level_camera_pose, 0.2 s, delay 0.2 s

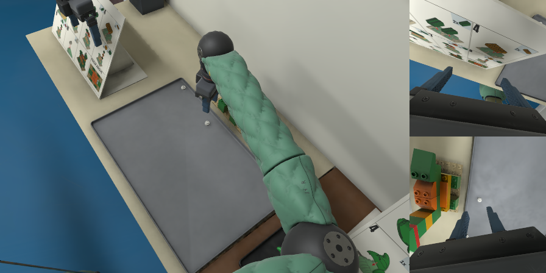R 53 705 566, 1 100 0, -49 1 -87, 40. L -323 597 734, 0 100 0, 70 0 -71, 110. Camera 1594, 4 84 53, 100 -5 0
R513676391501600500451501413040 L419649434500600500570500429110

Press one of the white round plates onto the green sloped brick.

R512691390500600500460500408040
